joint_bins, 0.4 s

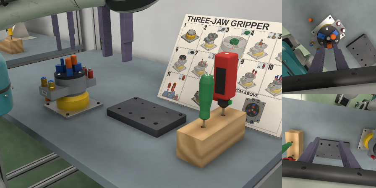R joints 102 49 -78 119 108 -104 59, 366 -192 230, 0 0 -100, -24 97 0, 60. L joints 102 26 -80 120 106 -98 -10, 322 66 208, 2 1 -100, 96 -28 1, 27. Torso joints 384. Base. Camera 53 -853 414, 46 81 -37, 86 -50 -3

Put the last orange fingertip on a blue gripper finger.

128 128 128 128 128 128 128 119 132 145 133 141 137 125 149 53 128 128 128 128
